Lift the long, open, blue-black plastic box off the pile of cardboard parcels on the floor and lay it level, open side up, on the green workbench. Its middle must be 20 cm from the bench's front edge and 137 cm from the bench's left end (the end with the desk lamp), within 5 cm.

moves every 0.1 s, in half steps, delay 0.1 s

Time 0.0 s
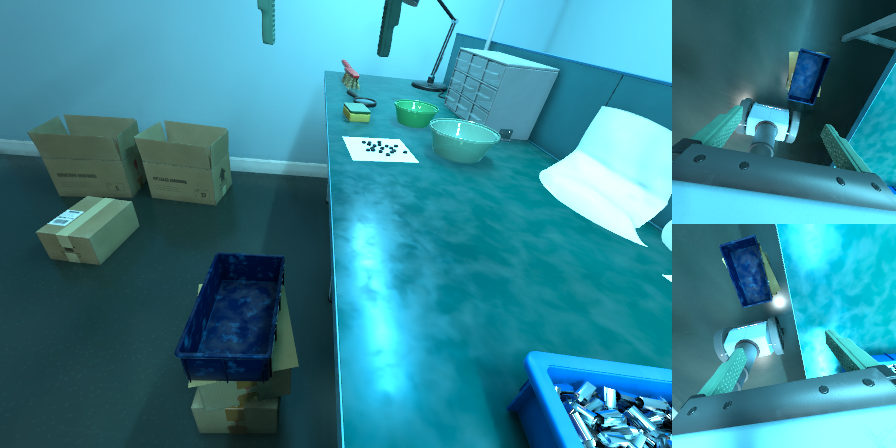C535 R499510346500600500600500504110e546484295 L415499385500600500600500503110e358474347

hold
R499502502
R496508507499502502500
R489520517500506504500
R478534526498508506500e491518518
R469550537497510508500e485524526
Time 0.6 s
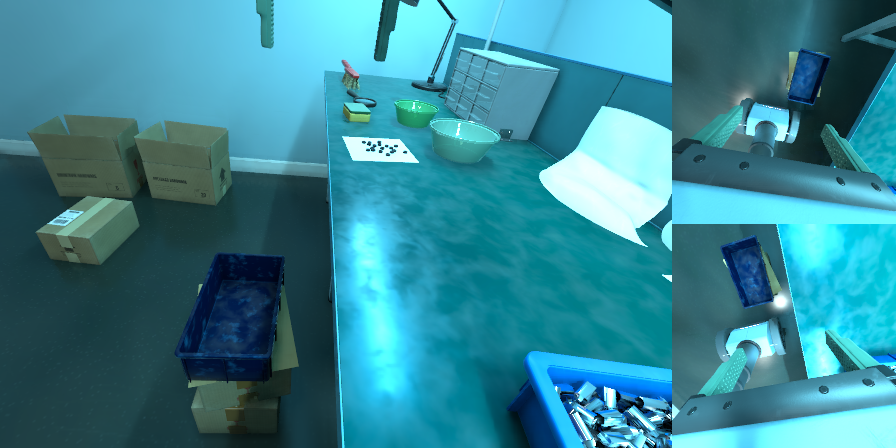C535 R498513348497600500600503501110e544487297 L415499385500600500600500503110e358474347

R461562546498514511500e478532534
R451578550496516509500e472540536
R442590553496516509500e465544544
R432604554497516505500e457546548
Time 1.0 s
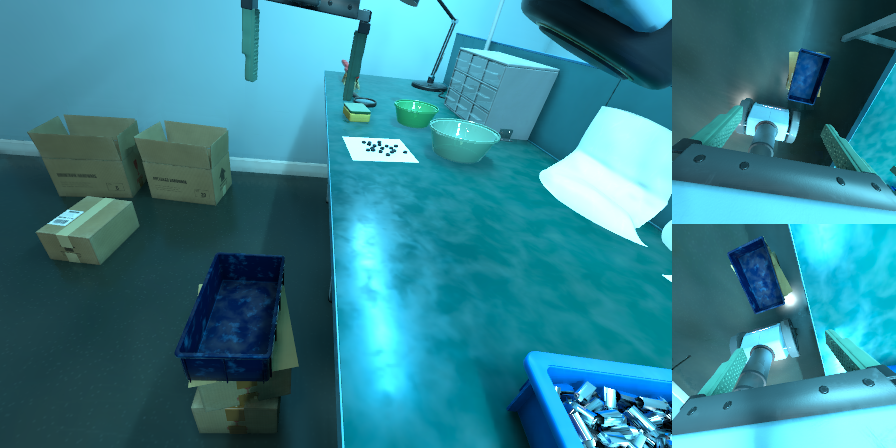C535 R489528358491600497599509491110e538495306 L415498385500600500600500503110e358474347

R423616550498514503500e449548553
R416622546500512500500e442544553
R411628538502510494500e435542553
R408630531505506492500e428540553
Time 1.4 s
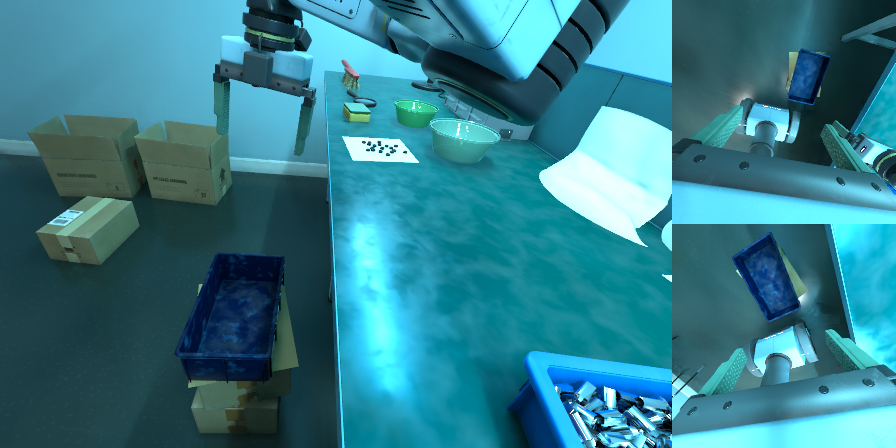C535 R472553368489599496598510481110e526505318 L415499385500600500600500503110e358474347

R411630524509502489500e425536549
R417624518511498486500e422532547
R421612516517494485500e420526543
R428602513520490484500e421520537
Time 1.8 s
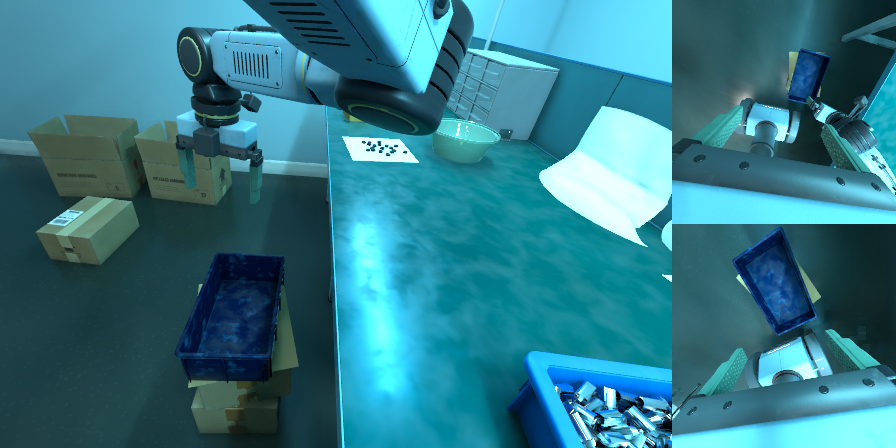C535 R454580373499600502598501480110e509512328 L415499385500600500600500503110e358474347

R436588514521486485500e424514532
R444576514523482486500e429510528
R450562515524482489500e435508523
R458548518523482491500e441504517
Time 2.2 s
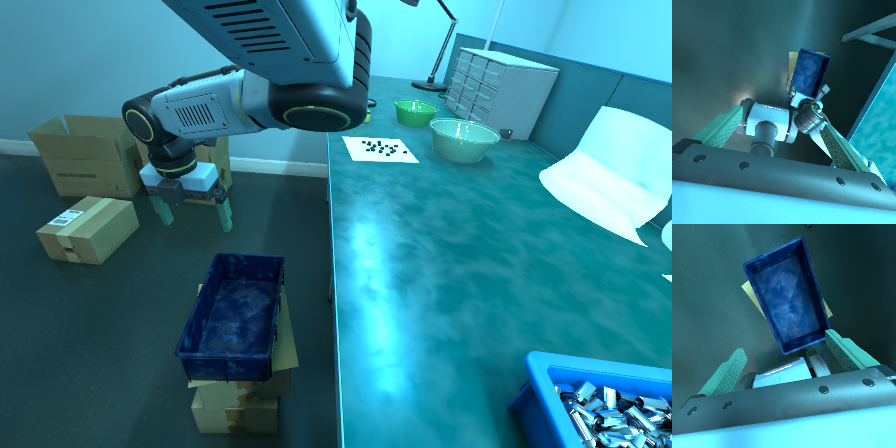C535 R440599376509598518599493491110e493514335 L415499385500600500600500503110e358474347

R465534518520482491500e451502514
R471526515516484494500e460500510
R478518512512488496500e470500507
R485510509508492498500e481498504
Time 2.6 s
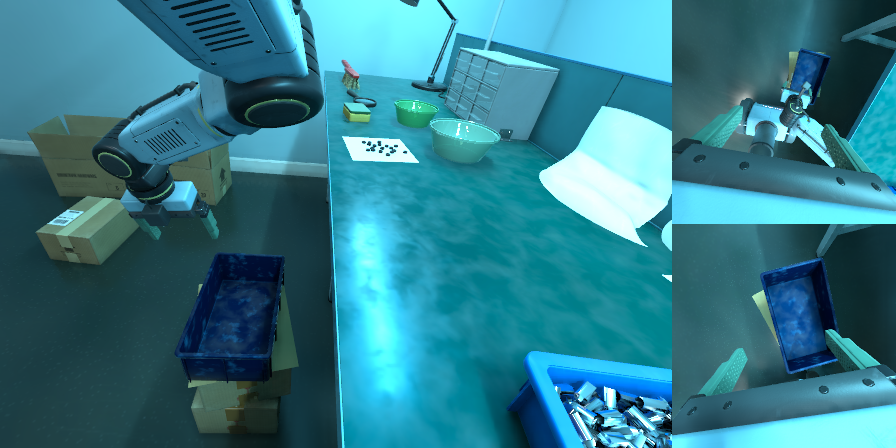C535 R433606380512594532599487501110e484515337 L415499385500600500600500503110e358474347

R492506502506496499500e492500502
R497502501
hold
hold
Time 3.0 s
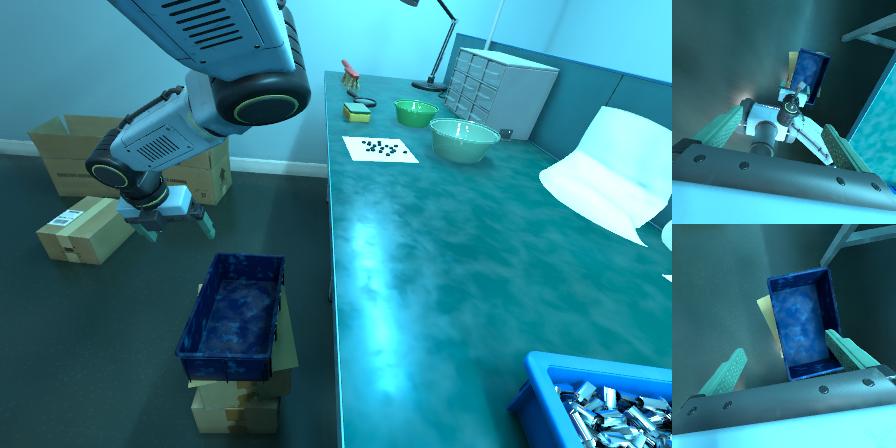C535 R432607381512593535599486504110e482515337 L415499385500600500600500503110e358474347

hold
R500502500 L500502500
R500510500e501508498 L500510500e500508500
R500520500e503520499 L500522500e500520500
R501532498e503532499 L500534500e500534500
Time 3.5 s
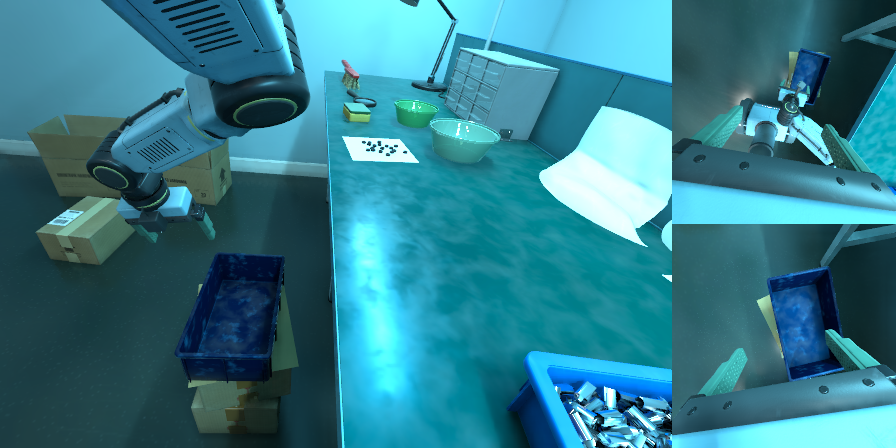C535 R432609381511593535599487504110e482517337 L415501384500600500600500503110e358476347

R500544500e500540500 L500542500e500542500
R500554500e497548498 L500552500e498548499
R500554500e498550496 L500554500e498550499
R500546500e499546497 L500546500e500546500
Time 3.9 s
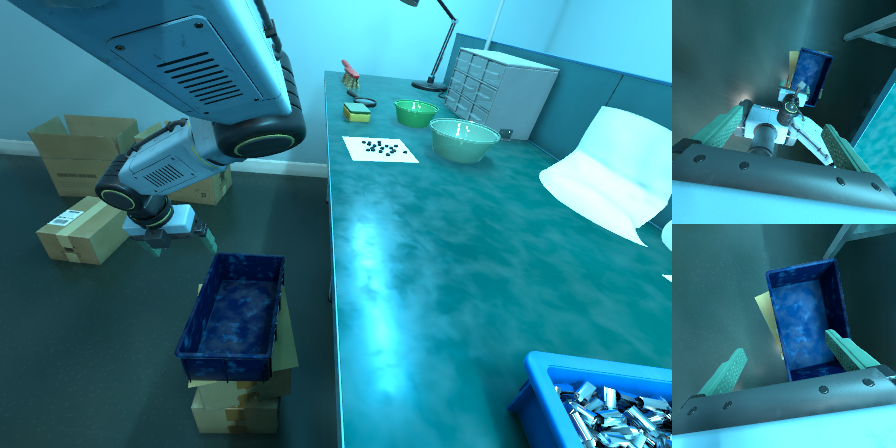C535 R432620381511593535599486504110e482527337 L415512385500600500600500503110e358486347

R500540500e500542500 L500540500e500542500
R500542500e502540501 L500542500e500542500
R500542500e502542501 L500544500e500544500
R500542500e502542501 L499542502e500544500
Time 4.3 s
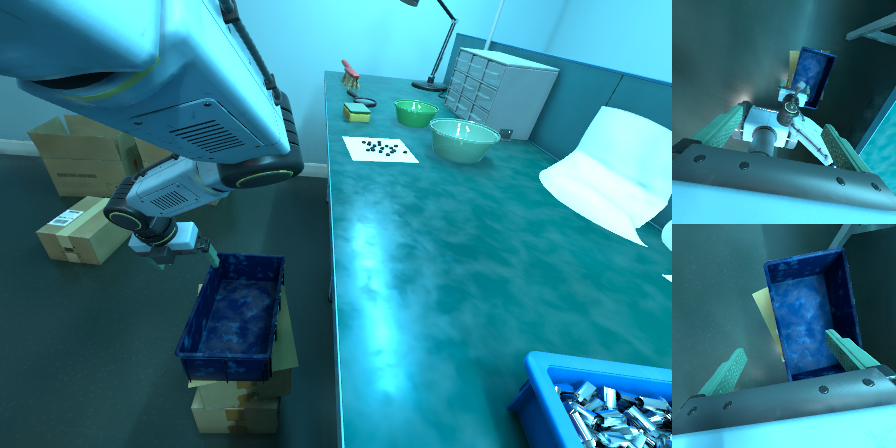C535 R432629381511593535599486504110e481536337 L415521385500600500600500503110e358495347

R500542500e503542499 L500540500e500542500
R500544500e501544498 L500542500e500542500
R500542500e501542498 L500542500e500542500
R500540500e500540500 L500542500e500542500
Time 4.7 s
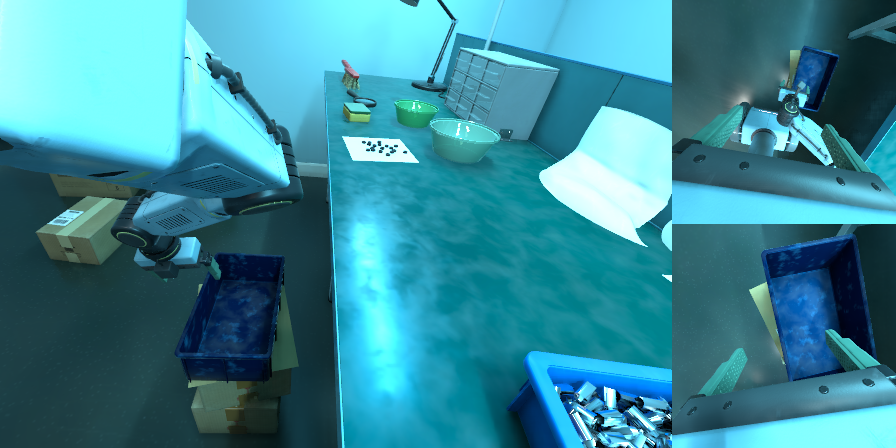C535 R432638381511593535599486504110e482545337 L415530385500600500600500503110e358505347

R500538500e502538501 L500540500e500540500
R500540500e502540501 L500540500e500540500
R500540500e503540502 L500538500e500540500
R500532500e507536504 L500532500e502536501
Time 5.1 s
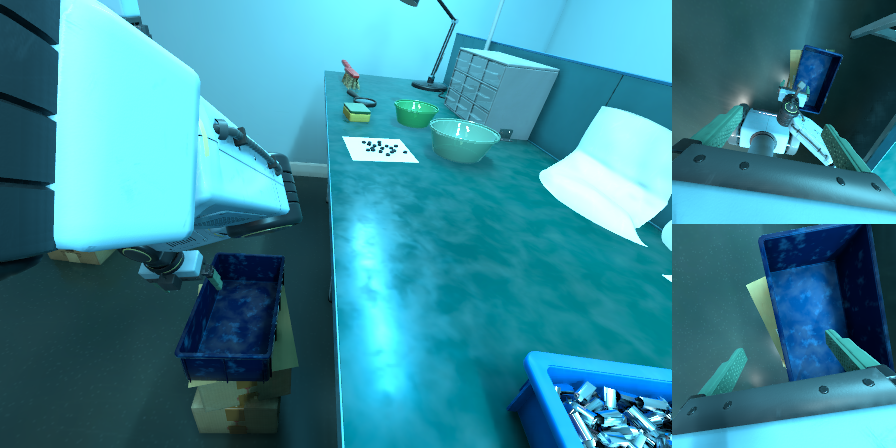C535 R432647381511593535599486504110e482554337 L415539385500600500600500503110e358513347

R502520501e506524502 L500520500e503524499
hold
hold
R498502499
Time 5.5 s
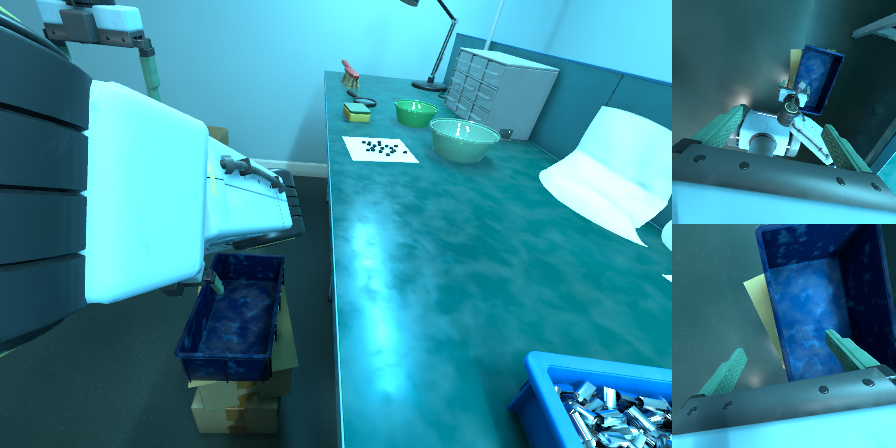C535 R432649381511593535599486504110e483557337 L415541385500600500600500503110e358516347

R498502499
hold
R499506502500500500481
R500522507
R503540514499500502462
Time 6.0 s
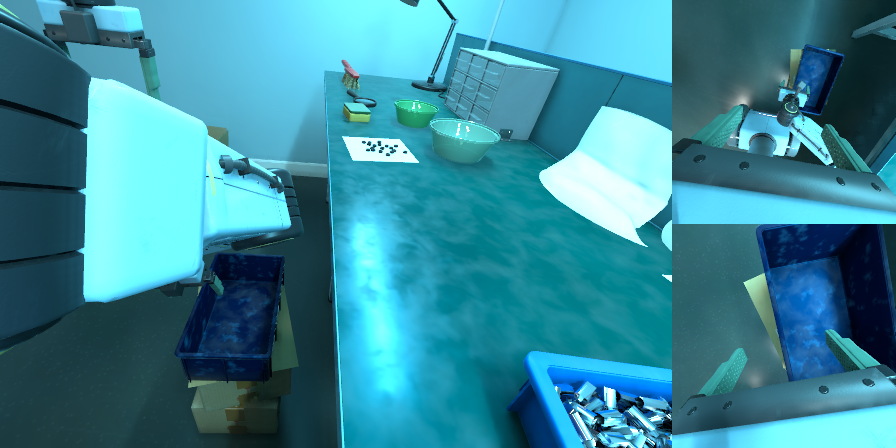C535 R432650381511593535599486504101e481558337 L415541385500600500600500503110e358516347

R505554518
R504558519500500500472
R502554518
R501546517500500500479
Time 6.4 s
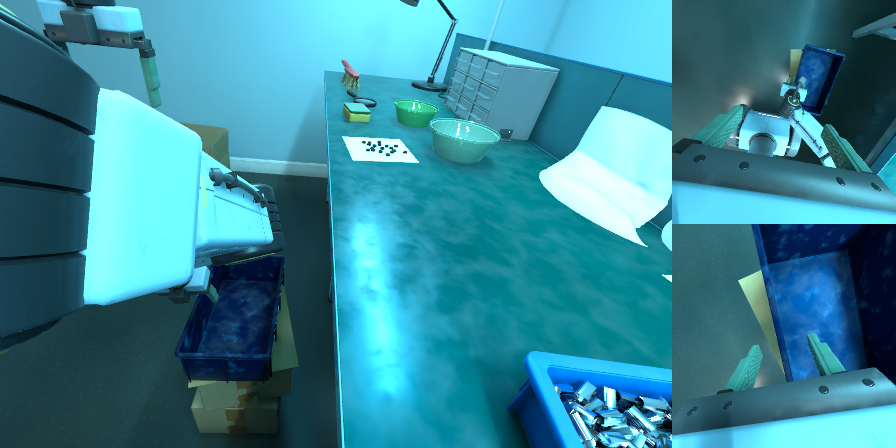C535 R433662385511593535599487504052e473564333 L415541385500600500600500503110e358516347

R501534513
R500520507
R501510503
hold
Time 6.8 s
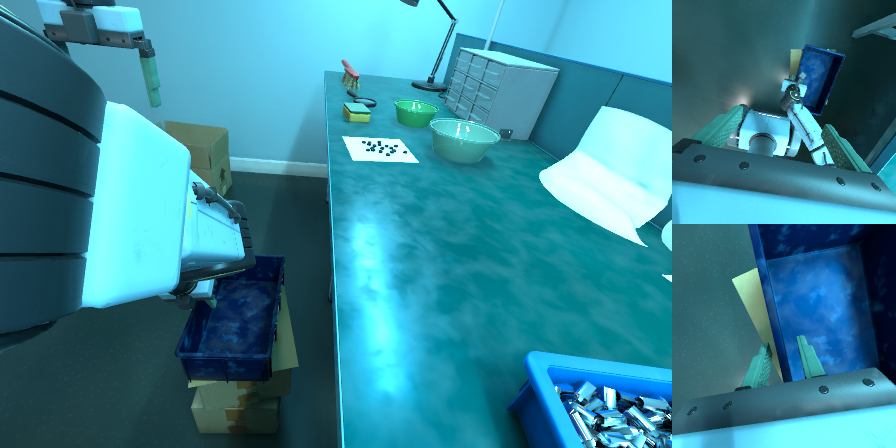C535 R433668387511593534599487504036e467567331 L415541385500600500600500503110e358516347

hold
R501500498500500500464
hold
hold
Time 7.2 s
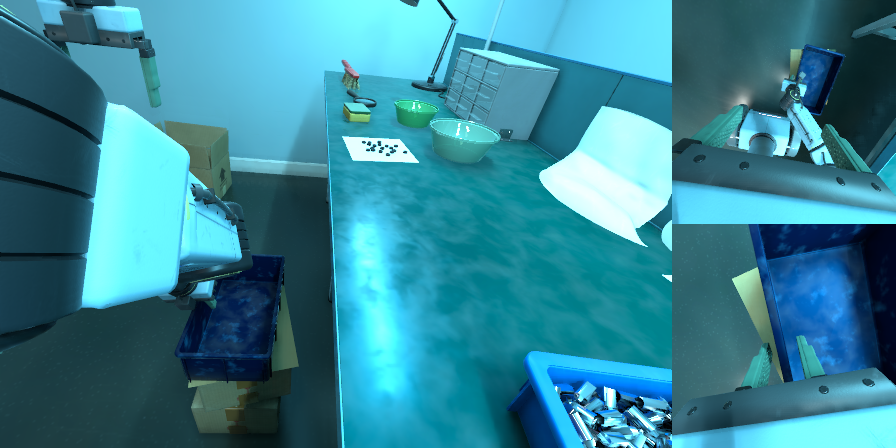C535 R433668387511593534599487504029e467567331 L415541385500600500600500503110e358516347

hold
hold
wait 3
R500498500 L500498500
R500490500e496488502 L500490500e500490500
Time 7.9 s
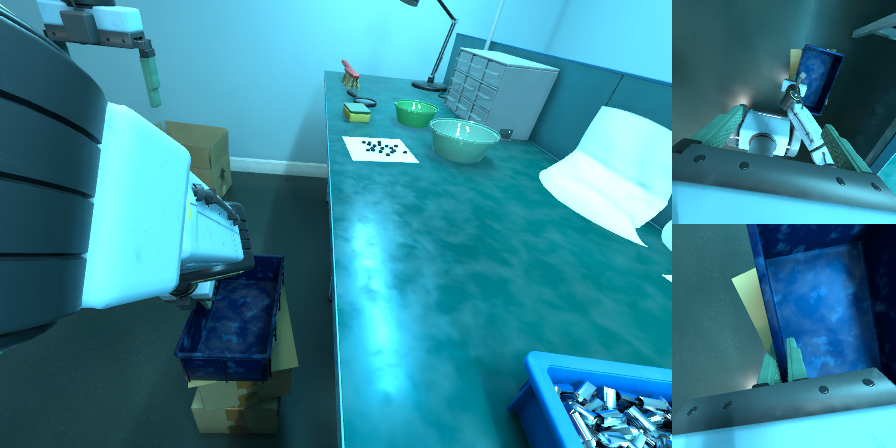C535 R433668387511593534599487504009e467567331 L415541385500600500600500503110e358516347

R500476500e495472504 L500476500e500476500
R501458503e498458503 L501460498e500462500
R502446501e506452506 L501450498e502452501
R502442501e510450507 L500448500e502452501
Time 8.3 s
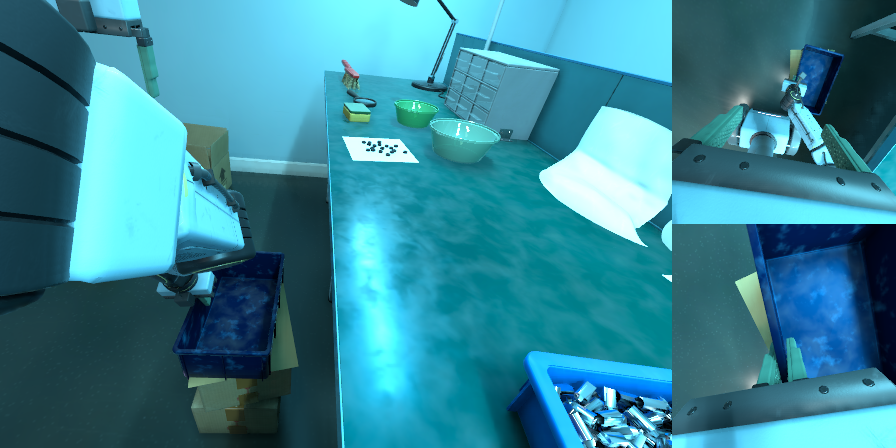C535 R433662387510593534599488504009e468559332 L415535385500600500600500503110e358509347

R500450500e505454503 L500456500e500456500
R500458500e497460501 L500462500e500462500
R500460500500500496500e496460500 L498462499e500462500
R500462500e496462500 L498462499e500464500
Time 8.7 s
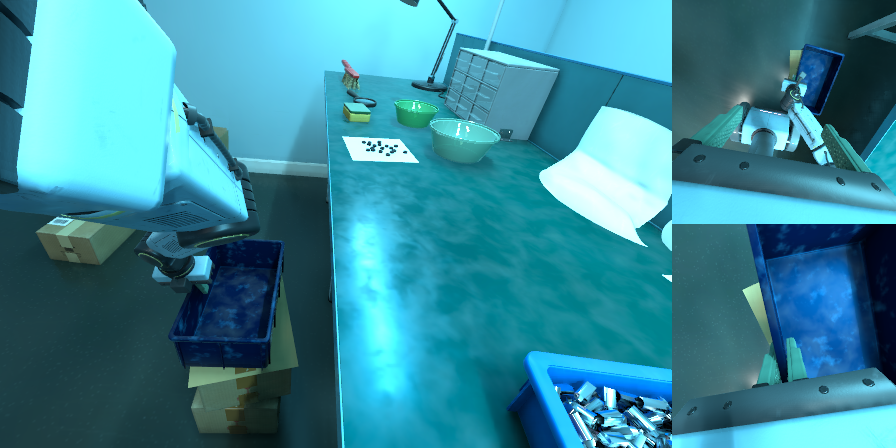C535 R433652387510593534599488504009e469550332 L415525385500600500600500503110e358500347

R500464500e498464499 L500466500e500464500
R503464499e500464500 L500468500e500466500
R503468499e493466496 L500472500e498470499
R500480500e485476493 L500482500e497480501
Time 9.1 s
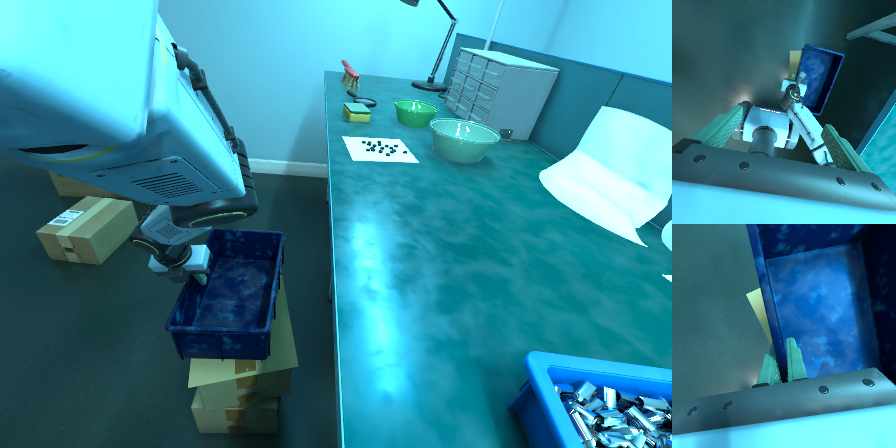C535 R433645387511593534599487504009e469543332 L415518385500600500600500503110e358493347

R498494499e485492493
R501500498500500496500e494500498
Re499498502
hold
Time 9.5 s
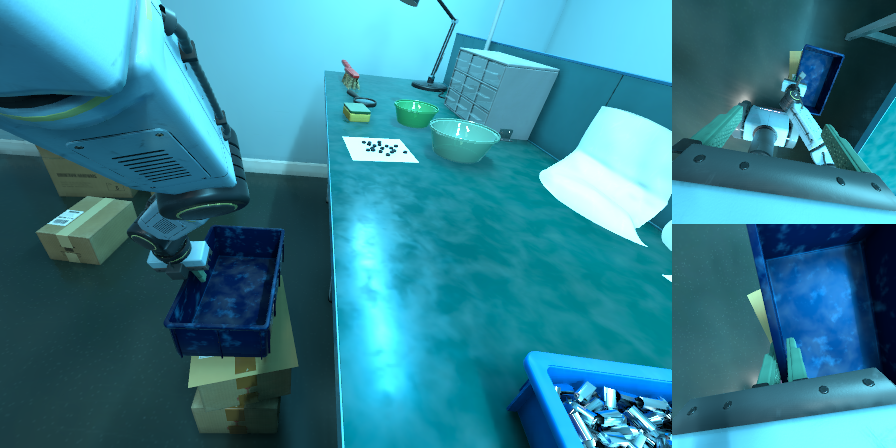C535 R433644387511593535599487504009e467542331 L415517385500600500600500503110e358492347

L498498499
R503482499 L483500496
R506462499 L462502492e457502503
R508438498e555464526 L440500490e431494500
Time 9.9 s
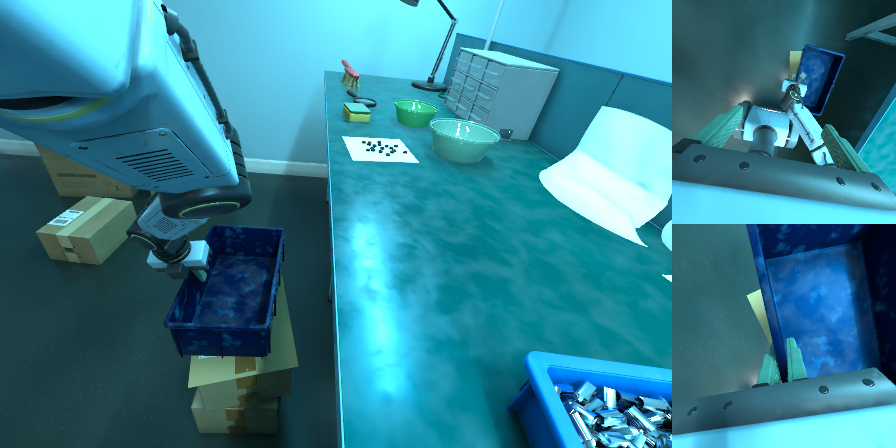C535 R433641387511593535599487504009e471540333 L413517384500600500600500503110e354492347

R510422495e564454527 L424498489e416486498
R514404497e568444527 L424496489e414478492
R515392495e569440526 L435500489e424474489
R517382496e567434522 L449498491e440472490
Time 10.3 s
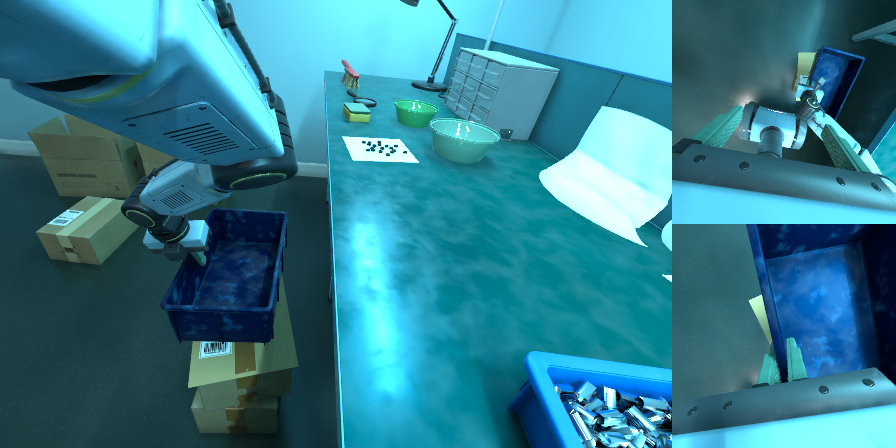C535 R436624386511593535599487503009e485530339 L398517382500600501600500503110e336488346

R519384493e561434516 L458498492e453474489
R520384494e556436512 L474500495e471482493
R518382498e548436510 L489500498
R516384498e543438507
